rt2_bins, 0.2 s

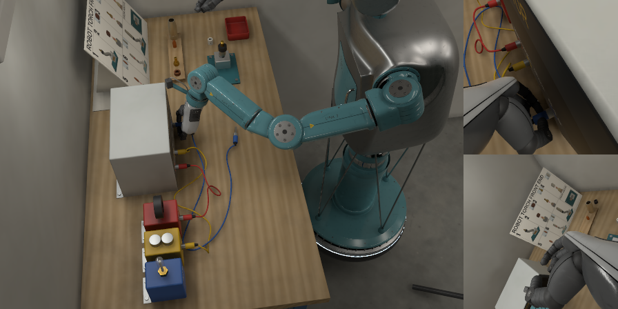R 565 -75 375, 67 70 -24, 47 -66 -59, 13, tips 17 27 106, 17 67 108, 6 43 74. L 667 37 43, 41 -52 -75, 2 -82 57, 3, tips 16 -34 106, 19 -58 109, 7 -45 63. Base. Camera 579 1054 1244, -4 -59 -80, -99 11 -3

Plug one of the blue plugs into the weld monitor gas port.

0 128 128 128 128 128 128 221 128 128 128 128 128 128 128 128 128 128 128 128 128 128 128 239 128 130 129 127 126 128 128 128 128 128 128 128
